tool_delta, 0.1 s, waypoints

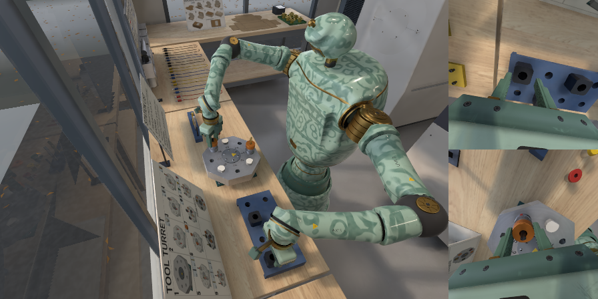R -70 694 708, 0 100 0, 52 0 86, 40. L 135 720 230, 0 100 0, -28 0 96, 48. Base. Camera 1621, -2 73 69, 100 3 0

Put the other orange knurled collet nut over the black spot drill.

R498500500500499499491 L500500499 B500500500
